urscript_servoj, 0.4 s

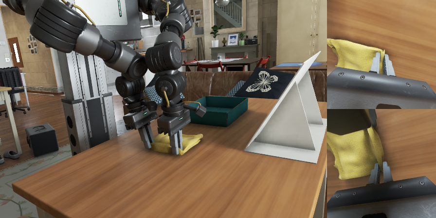R joints 69 9 -118 101 -55 -35 -14, 395 -49 20, 16 13 -98, 19 -98 -9, 10. L joints 72 -19 -126 44 -63 10 -9, 500 -24 19, -7 9 -99, 18 -98 -10, 11. Torso joints 836. Base. Camera 1032 -541 338, -72 65 -24, 68 73 -8
servoj([1.2100, 0.1559, -2.0556, 1.7671, -0.9524, -0.6097, -0.2358]) # right
rq_move(231) # right
servoj([1.2618, -0.3261, -2.2021, 0.7764, -1.0930, 0.1808, -0.1625]) # left
rq_move(229) # left
set_torso([0.836])
set_base([0.000, 0.000, 0.0000])

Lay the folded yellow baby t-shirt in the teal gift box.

servoj([1.2059, 0.1448, -2.0551, 1.7474, -0.9560, -0.5981, -0.2384]) # right
rq_move(242) # right
servoj([1.2553, -0.3193, -2.2054, 0.7680, -1.0839, 0.1898, -0.1748]) # left
rq_move(243) # left
